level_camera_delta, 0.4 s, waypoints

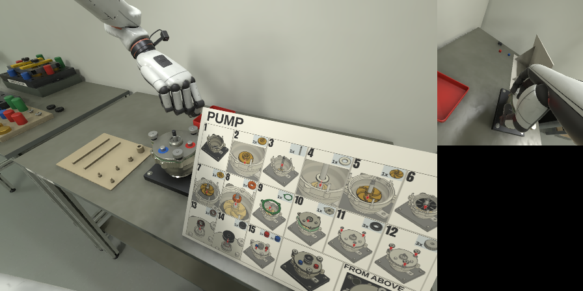R -121 314 539, 5 100 -4, 80 -6 -60, 19, tips 24 38 154, 24 96 156, 8 62 106, -14 57 94, -30 56 84. Camera 1321, -3 63 78, 100 5 0

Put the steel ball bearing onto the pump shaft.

R438532556501444500501t500499501i501499500m500500500r500500499l499500500
